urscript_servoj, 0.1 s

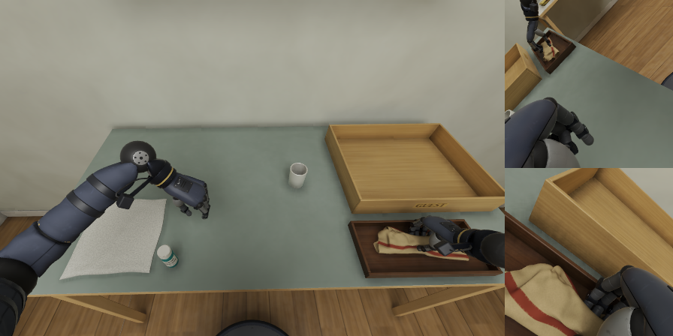R joints -34 94 -16 101 18 -10 75, 396 -502 34, 0 0 -100, 100 2 0, 26, tips 16 26 124, 21 68 126, 4 66 125, -13 63 122, -28 64 109. L joints 34 42 -39 104 -94 86 119, 434 159 127, 0 0 -100, 22 98 0, 17, tips 15 -24 124, 15 -69 126, 6 -44 74, -10 -41 66, -21 -39 60. Torso joints 804. Base. Head 0 49. Camera 128 0 673, 66 0 -75, 0 -100 0
servoj([-0.5922, 1.6324, -0.2788, 1.7650, 0.3109, -0.1670, 1.3076]) # right
rq_move(185) # right
set_thumb([0.016, 0.026, 0.124]) # right
set_index([0.021, 0.068, 0.126]) # right
set_middle([0.004, 0.066, 0.125]) # right
set_ring([-0.013, 0.063, 0.122]) # right
set_little([-0.028, 0.064, 0.109]) # right
servoj([0.5873, 0.7298, -0.6736, 1.8065, -1.6366, 1.4961, 2.0704]) # left
rq_move(209) # left
set_thumb([0.015, -0.024, 0.124]) # left
set_index([0.015, -0.069, 0.126]) # left
set_middle([0.006, -0.044, 0.074]) # left
set_ring([-0.010, -0.041, 0.066]) # left
set_little([-0.021, -0.039, 0.060]) # left
set_torso([0.804])
set_base([0.000, 0.000, 0.0000])
set_head([-0.0006, 0.8500])

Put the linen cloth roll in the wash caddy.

servoj([-0.5938, 1.6321, -0.2768, 1.7650, 0.3121, -0.1671, 1.3062]) # right
rq_move(188) # right
set_thumb([0.015, 0.026, 0.124]) # right
set_middle([0.004, 0.069, 0.125]) # right
set_ring([-0.013, 0.068, 0.122]) # right
set_little([-0.028, 0.070, 0.109]) # right
rq_move(208) # left
set_index([0.015, -0.070, 0.126]) # left
set_base([0.000, 0.000, -0.0002])
